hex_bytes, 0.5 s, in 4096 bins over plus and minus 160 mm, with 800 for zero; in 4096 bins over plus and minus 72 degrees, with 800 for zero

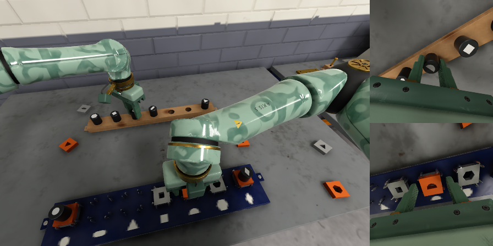R 13 398 129, -1 100 1, 98 1 20, 60. L -186 393 393, 1 100 0, -84 1 54, 29. Base. Head 0 49. Camera 441, 0 75 66, 100 0 0

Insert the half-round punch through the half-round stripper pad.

8178776928008008007567FE7EB6A7802802814CDF800800800800800
